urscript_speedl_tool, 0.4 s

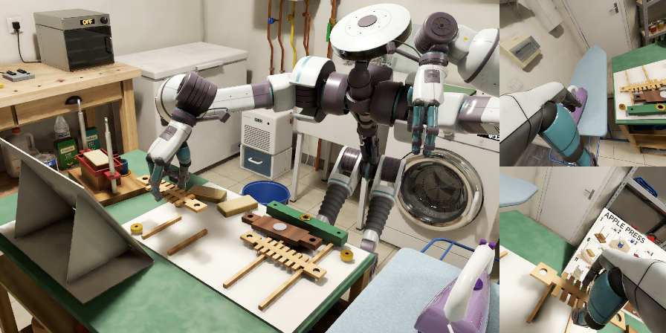R -186 547 975, 0 100 -1, -66 -1 -75, 32, tips 21 22 153, 21 95 154, 9 55 79. L 412 398 997, 0 100 0, 18 0 98, 119, tips 21 14 152, 30 -130 154, 6 -130 154. Camera 684, 1 44 90, 100 -3 0

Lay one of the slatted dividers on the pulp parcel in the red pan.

speedl(in_tool([-0.142, 0.000, -0.201, 0.01, -0.01, 0.08]), a=5) # right
rq_move(219) # right
set_thumb([0.000, -0.003, 0.000]) # right
set_index([0.000, 0.000, 0.000]) # right
set_middle([0.000, 0.000, 0.000]) # right
speedl(in_tool([0.000, 0.000, 0.000, 0.00, 0.00, 0.00]), a=5) # left
rq_move(0) # left
set_thumb([0.000, 0.000, 0.000]) # left
set_index([0.000, 0.000, 0.000]) # left
set_middle([0.000, 0.000, 0.000]) # left
